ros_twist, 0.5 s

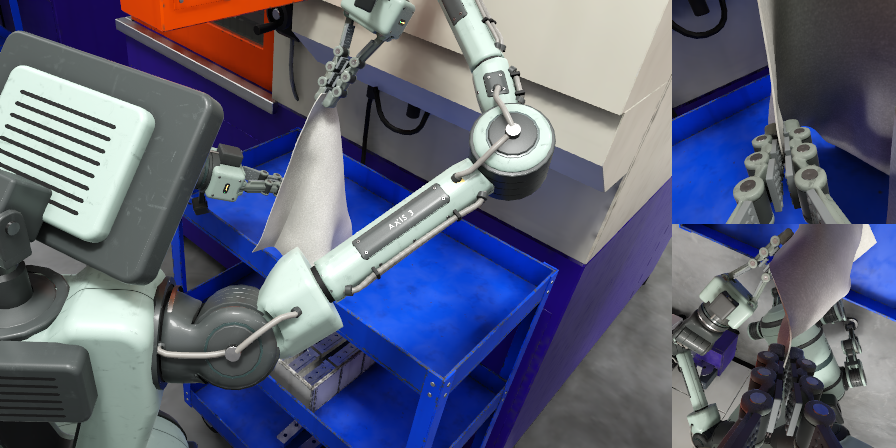R 445 -314 1075, -15 41 -90, -62 -75 -23, 2. L 510 -276 864, 29 -90 -34, -95 -31 0, 2. Camera -370 -254 1450, 80 -9 -60, -4 -99 10

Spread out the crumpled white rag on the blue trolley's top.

right_twist: {linear: {x: -0.046, y: 0.027, z: -0.011}, angular: {x: -0.32, y: -0.07, z: 0.63}}
right_gripper: {position: 0.005}
left_twist: {linear: {x: -0.018, y: 0.070, z: 0.034}, angular: {x: 0.38, y: -0.33, z: -0.19}}
left_gripper: {position: 0.000}
